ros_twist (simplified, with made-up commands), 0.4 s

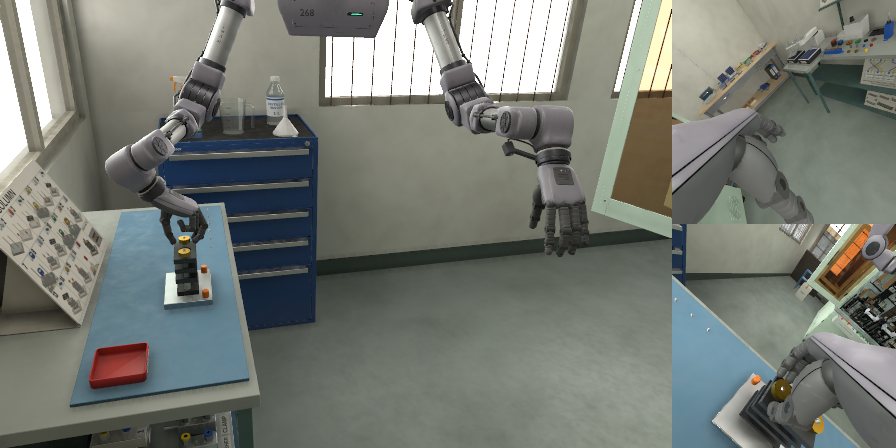R 374 -347 138, 1 0 -100, -39 92 0, 35, tips 15 22 124, 23 72 126, 5 72 125, -11 40 66, -27 38 59. L 593 425 269, 0 0 -100, -100 0 0, 96, tips 15 12 123, 26 -105 124, 5 -106 125, -16 -106 122, -40 -102 103. Base. Camera 1528 0 703, -91 2 -41, 0 100 3

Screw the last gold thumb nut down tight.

right_twist: {linear: {x: -0.001, y: 0.001, z: 0.001}, angular: {x: 0.03, y: 0.01, z: 0.51}}
right_gripper: {position: 0.035}
right_thumb: {thumb_x: 0.000, thumb_y: 0.000, thumb_z: 0.000}
right_index: {index_x: 0.000, index_y: 0.000, index_z: 0.000}
right_middle: {middle_x: 0.000, middle_y: 0.000, middle_z: 0.000}
right_ring: {ring_x: 0.000, ring_y: 0.000, ring_z: 0.000}
right_little: {little_x: 0.000, little_y: 0.000, little_z: 0.000}
left_twist: {linear: {x: 0.000, y: 0.000, z: 0.000}, angular: {x: 0.00, y: 0.00, z: 0.00}}
left_gripper: {position: 0.096}
left_thumb: {thumb_x: 0.000, thumb_y: 0.000, thumb_z: 0.000}
left_index: {index_x: 0.000, index_y: 0.000, index_z: 0.000}
left_middle: {middle_x: 0.000, middle_y: 0.000, middle_z: 0.000}
left_ring: {ring_x: 0.000, ring_y: 0.000, ring_z: 0.000}
left_little: {little_x: 0.000, little_y: 0.000, little_z: 0.000}
cmd_vel: {linear: {x: 0.000, y: 0.000}, angular: {z: 0.000}}
